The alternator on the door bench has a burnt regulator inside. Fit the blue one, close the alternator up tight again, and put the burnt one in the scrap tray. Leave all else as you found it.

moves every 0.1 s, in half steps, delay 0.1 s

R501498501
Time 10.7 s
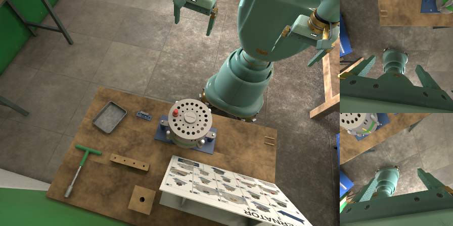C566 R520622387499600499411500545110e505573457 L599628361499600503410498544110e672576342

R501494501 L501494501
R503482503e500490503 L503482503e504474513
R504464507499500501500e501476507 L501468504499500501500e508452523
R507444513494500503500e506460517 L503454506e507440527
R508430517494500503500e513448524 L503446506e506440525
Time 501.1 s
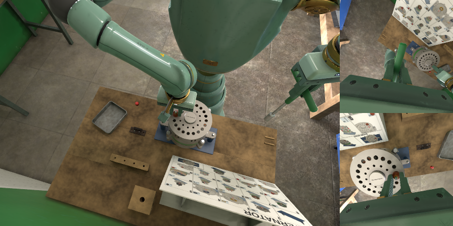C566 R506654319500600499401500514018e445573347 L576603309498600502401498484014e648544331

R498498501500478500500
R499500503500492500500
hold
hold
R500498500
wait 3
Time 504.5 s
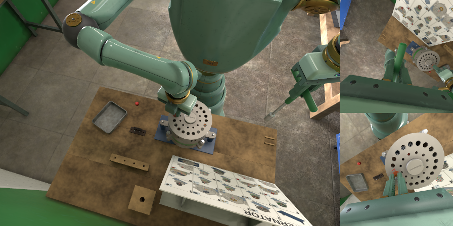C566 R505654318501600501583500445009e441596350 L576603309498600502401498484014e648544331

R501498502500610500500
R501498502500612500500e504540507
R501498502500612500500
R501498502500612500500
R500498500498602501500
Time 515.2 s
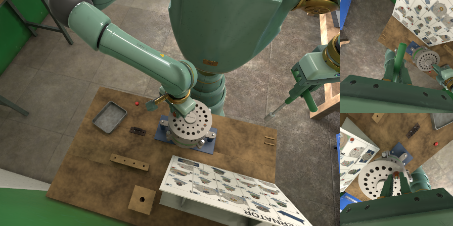C566 R507654319499600499423500564018e445575348 L576603309498600502401498484014e648544331

R500500500500418500500
R500500500500440500500
R498500501500458500500
R499498503500478500500
R501498502500492500500
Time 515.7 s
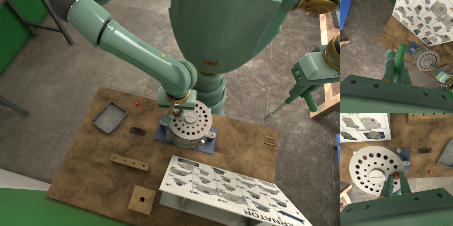C566 R506654319500600499400500503018e446572347 L576603309498600502401498484014e648544331

hold
hold
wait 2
R500500500500500500482
hold
hold
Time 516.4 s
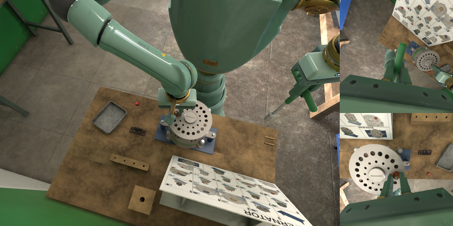C566 R506654319500600499400500500012e446572347 L576603309498600502401498484014e648544331

hold
R499500503500508500500
R499500503500546500500
R501500502500586500500
R501500502500606500500
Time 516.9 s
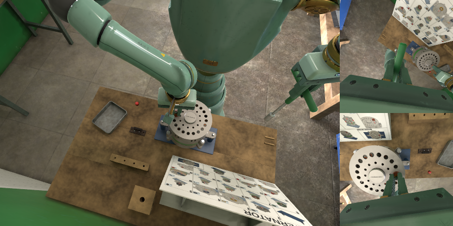C566 R506654319500600499401500513009e446572347 L576603309498600502401498484014e648544331

R501500502500610500500
R501500502500612500500
R501500502500610500500e492526503
R501500502500612500500
R501500502500610500500
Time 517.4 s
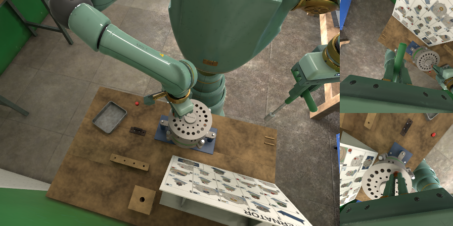C566 R507654318499600499456500590009e444577348 L576603309498600502401498484014e648544331

R501500502500612500500
R501500502500612500500
R501500502500612500500
R501500502500612500500
R501500502502612499500
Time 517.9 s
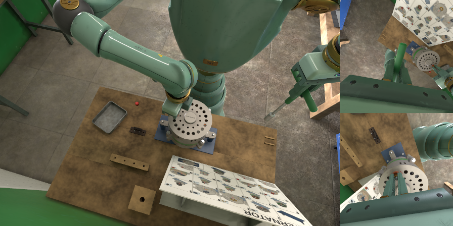C566 R507654318499600500552500585009e442584348 L576603309498600502401498484014e648544331

R501500502502610499500
R501500502500610500500
R501500502500612500500
R501500502500612500500
R500500500500612500500
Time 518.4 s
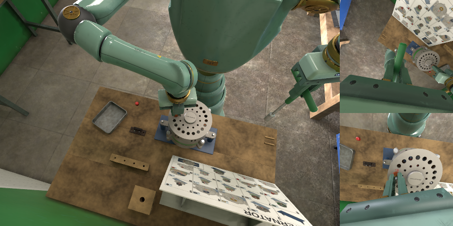C566 R506654318500600501600500502009e441591350 L576603309498600502401498484014e648544331

R500500500500610500500
R500500500500610500500
R501500502500610500500
R501500502500612500500e502540506
R501500502500612500500
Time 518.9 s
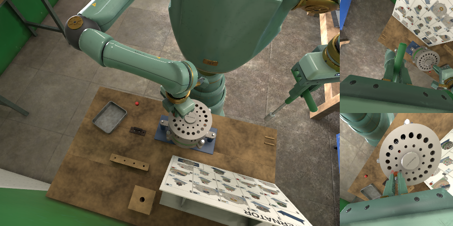C566 R505654318501600500555500417009e441599351 L576603309498600502401498484014e648544331

R500500500500612500500
R500500500500610500500
R501500502500604500500
R501500502500568500500
R500500500500526500514
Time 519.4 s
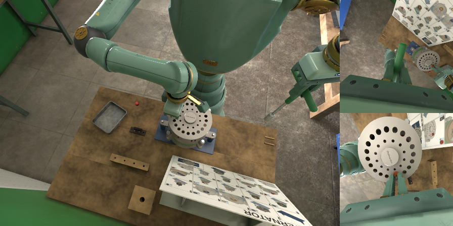C566 R505654319501600500461500408009e443608352 L576603309498600502401498484014e648544331

R500500500500504500509
hold
hold
R500500500499492498500
R500500500499460498500
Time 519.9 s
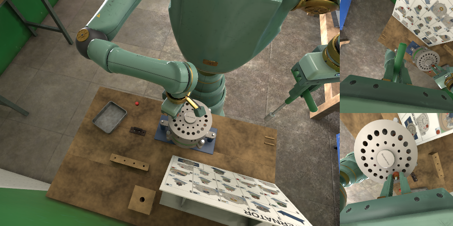C566 R505655319500600499450500413018e443609352 L576603309498600502401498484014e648544331

R499498503500426500500
R499498503501408502500
R500498500500404500500
R500498500500404500500
R501498502500404500500
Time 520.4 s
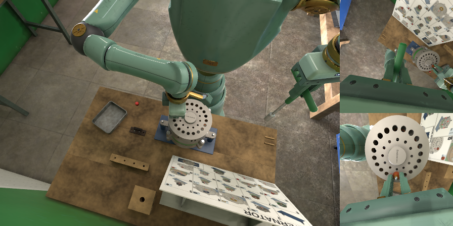C566 R505655318501600500510500400018e442604351 L576603309498600502401498484014e648544331

R501498502500404500500
R501498502500404500500
R498498501500404500500
R498500501500406500500
R498500501500416500500
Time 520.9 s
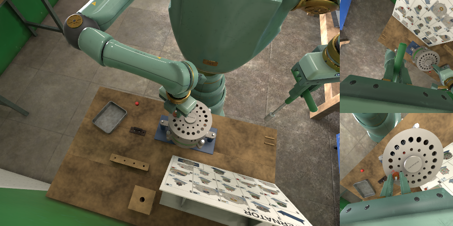C566 R505654318500600501582500443018e441596350 L576603309498600502401498484014e648544331

R501500502500430500500
R501498502499446498500
R500500500499462498500
R498500501500482500500
R500500500500494500500
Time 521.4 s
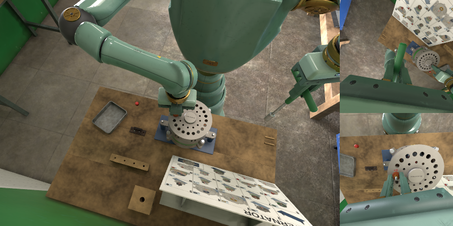C566 R506655317500600500600500498018e441591350 L576603309498600502401498484014e648544331

hold
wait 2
R501498502
R501498502500500500482
hold
hold
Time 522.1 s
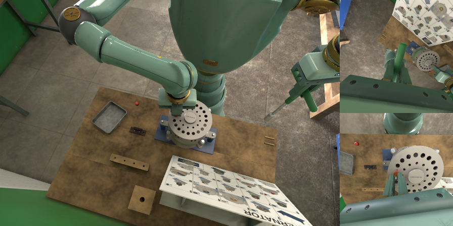C566 R506655317500600501600500500009e441591349 L576603309498600502401498484014e648544331

hold
R501498502500508500500
R501498502500548500500
R501498502500590500500
R501500502500612500500
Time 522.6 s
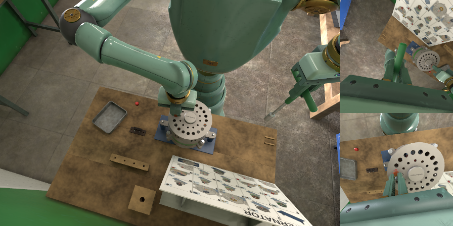C566 R506654317500600501598500478009e441592350 L576603309498600502401498484014e648544331

R501500502500616500500
R501500502502616499500
R501500502502616499500
R501500502500616500500e505542508
R501500502500616500500
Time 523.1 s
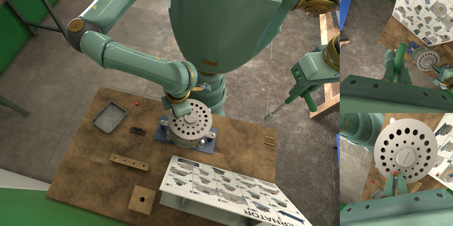C566 R505655318501600500531500405009e441600351 L576603309498600502401498484014e648544331

R501500502500616500500
R501500502500608500500
R501500502500568500500
R501500502500528500500
hold
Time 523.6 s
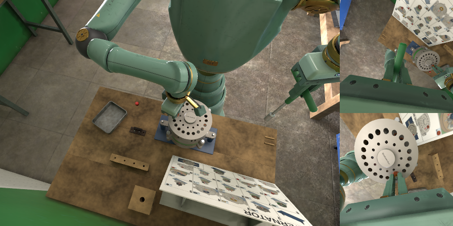C566 R505655319500600499451500413009e443609353 L576603309498600502401498484014e648544331

hold
R500500500502500499515
R500500500500500500509
R500498500500500500500 L497498502
R501490502 L477500505
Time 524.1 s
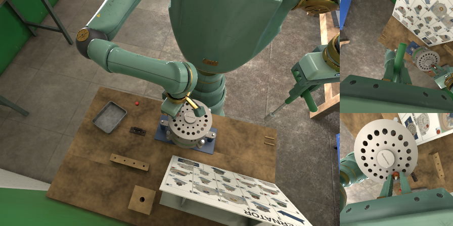C566 R505655319500600499450500413018e443609353 L576603309498600502401498484014e648544331

R499478503 L452500507
R497462502 L424502510
R490450504500494500508 L405504515500502500500
R470456512500464500500 L397504513
R447474524500430500500 L394502513500502500500
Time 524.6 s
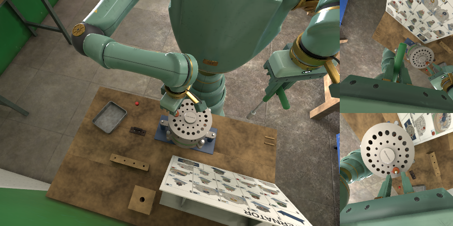C566 R504646320501600499454500411026e442605352 L559604311499600502401499485014e635539326

R433500533500408500500 L392500512
R430518535500400500500 L392498512498502501500
R429530533500400500500 L393500511
R429538533502400499500 L395502510
R429542533500400500500 L395506510
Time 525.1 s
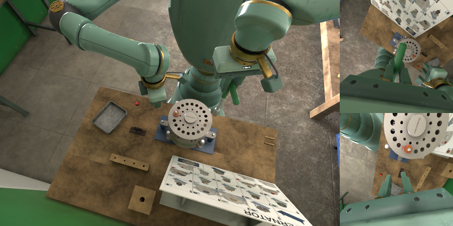C566 R486649327501600500535499406026e427597364 L531605314499600502401499486014e607535321

R429546531500400500500 L395506510499502503500
R431548529500400500500 L403504512
R431550529500400500500 L415502511e423532499
R432550531498400501500 L439502508e445534495
R433550533498400501500 L459500507e464528495
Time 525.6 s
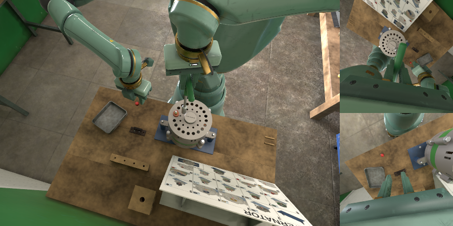C566 R468662334501600501595499469026e417595381 L507607316499600502401499487014e583539321

R439546531500406500500 L481498503
R447542529500414500500 L494498502500502500500
R461530520498438501500
R475518513498460501500 L503500501500500500500
R487506506501480502500
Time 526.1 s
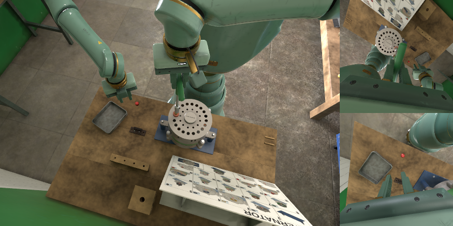C566 R455673340500600501592499539026e412595393 L503607316498600502401499488014e578543321

hold
hold
hold
hold
L500498504500508500500
L500502507500516500500
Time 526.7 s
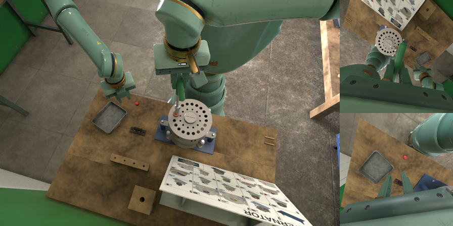C566 R454673340500600501590500545026e412594394 L503607316498600502401499487014e578543321

L498506508500518500500
L498508508500514500500
L499512506
R501500502 L501514502
L501514502
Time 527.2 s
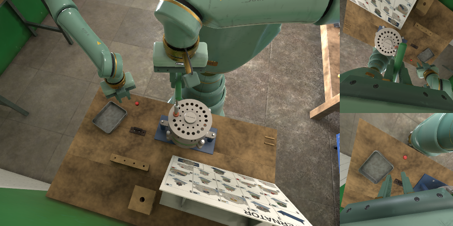C566 R454673340500600501590500545026e412594394 L502609318499600502400499499014e577545320

L501510502
L501506502
hold
hold
hold
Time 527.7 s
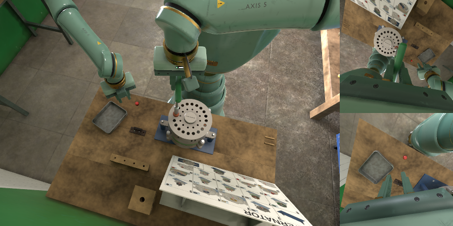C566 R454673341500600501590500544026e412594394 L503612318499600502400499499014e577546319

L500500500
L498504501
L498508501500502500500
L500508500
L501506502
L501502502
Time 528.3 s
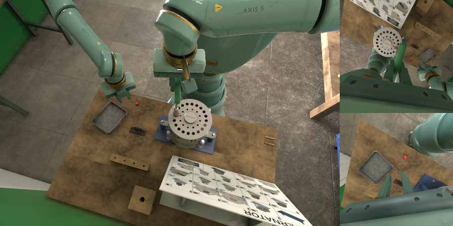C566 R454673341500600501590500544026e412594394 L502614318499600502400499500014e577547318

hold
hold
L500498500500522500500
L500498500500544500500
L500498500500556500500
L500498500500558500500
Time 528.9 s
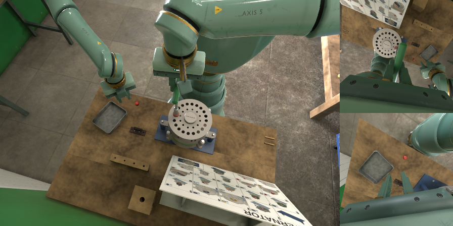C566 R454673341500600501590500544026e412594394 L502614319499600503401499515014e577549317

L501498502500556500500
L501498502500556500500
L501498502500556500500
L498498501500558500500
L498498501500556500500
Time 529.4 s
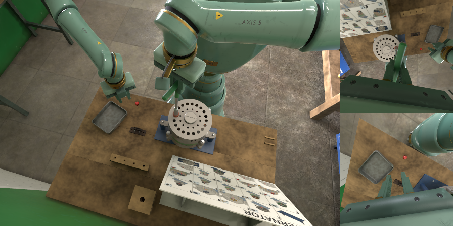C566 R454673341500600501590500544026e412594394 L503614320501600503422499562014e577555314

L498498501501556502500
L501498502501556502500
L501498502501556502500
L499498503500556500500
L499498503500558500500
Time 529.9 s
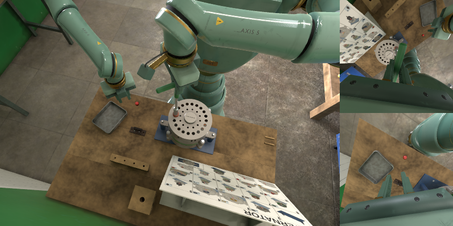C566 R454673341500600501590500544026e412594394 L504614321502600503463498593014e578562311

L499498503499558503500
L500498500501556502500
L500500500501556502500
L498500501501556502500
L499498503499556503500e498530494
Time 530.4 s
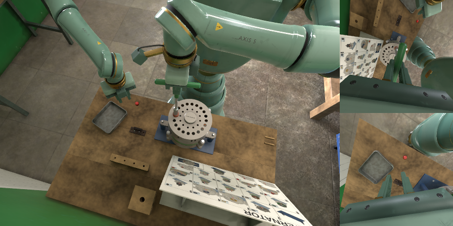C566 R454673341500600501590500544026e412594394 L506614322503600501514498599014e577567310

L499498503499558503500
L501498502499558503500
L501498502501558502500
L499498503501558502500
L499498503501556502500e494530499
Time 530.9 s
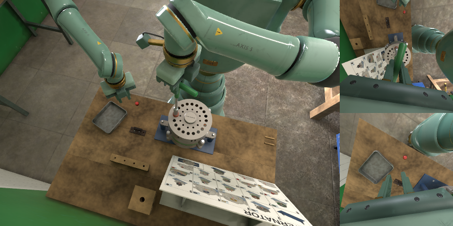C566 R454673341500600501590500544026e412594394 L508614321503600500560498580014e576574309

L499498503499544503500
L499498503499530503500
L499498503501524502500
L501498502500492500500
hold
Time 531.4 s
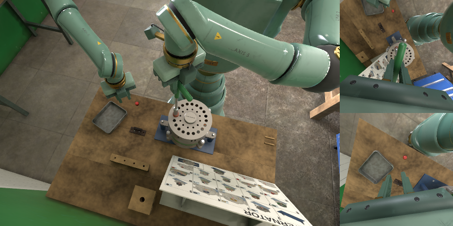C566 R454673341500600501590500545026e412594394 L508614320503600499583498555014e575578309

hold
hold
hold
R505514508500492500500 L501490502
R512534516500484500500 L501480502
R521554525500474500500 L501470502
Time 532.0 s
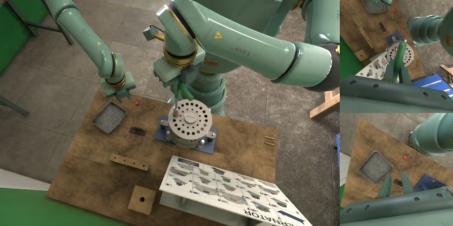C566 R455674341500600501589500546026e412595394 L508613320503600499579498561014e575577309

R525568532500468500500 L507464500500494500500
R526570533500468500500 L540468496500466500500
R524564530499470498500 L575474491500434500500e575458483
R520546520499478498500 L597478488500416500500
R513528513498486501500 L601480488502412499500
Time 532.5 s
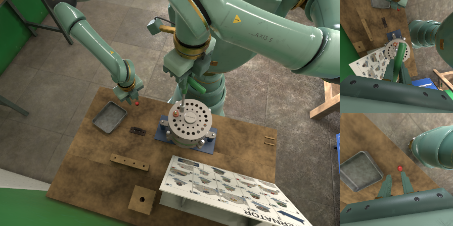C566 R460691348500600502574499567026e414602392 L515606320503600499563499578014e583568308

R505512508498492501500 L603484487502410499500
R502504503 L603488487502410499500
L603494487502412499500
L602496490502412499500e605474521
L601498488502412499500
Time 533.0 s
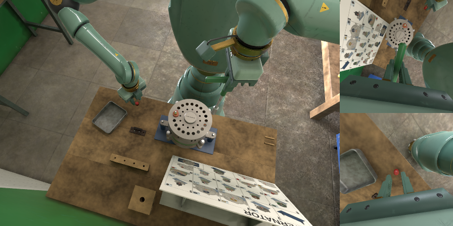C566 R462695350499600501569500573026e415604391 L539603318502600502489498599014e611556309

L601498488502412499500
L601498488502410499500
L602498490501412497500
L595500489501416497500
L583502493500426500500
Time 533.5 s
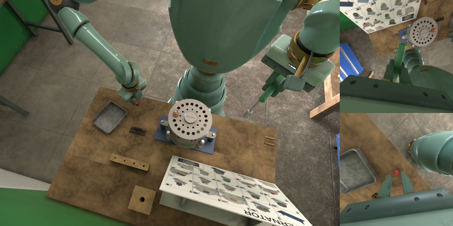C566 R462695350499600501569500573026e415604391 L562603313500600504422497562014e637552318

L562502494500444500500
L540500496499464498500
L519498497501482497500
L507498500
hold
